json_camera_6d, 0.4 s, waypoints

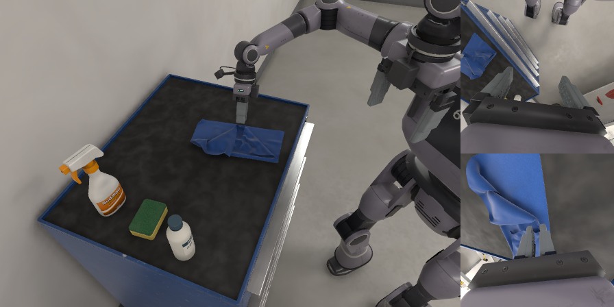R 37 -117 1009, -6 87 49, 24 -46 85, 14. L 293 -67 537, 3 66 75, 39 68 -62, 94. Camera 1595, -3 -66 -75
{"right": {"position": [0.037, -0.117, 1.009], "rotation": [-0.968, -0.172, 0.183, 0.244, -0.459, 0.854], "gripper": 0.014}, "left": {"position": [0.293, -0.067, 0.537], "rotation": [0.919, -0.314, 0.239, 0.393, 0.682, -0.617], "gripper": 0.094}}

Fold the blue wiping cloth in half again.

{"right": {"position": [0.016, -0.113, 0.953], "rotation": [-1.000, -0.005, 0.016, 0.015, -0.633, 0.774], "gripper": 0.028}, "left": {"position": [0.293, -0.067, 0.537], "rotation": [0.919, -0.313, 0.239, 0.393, 0.682, -0.616], "gripper": 0.094}}
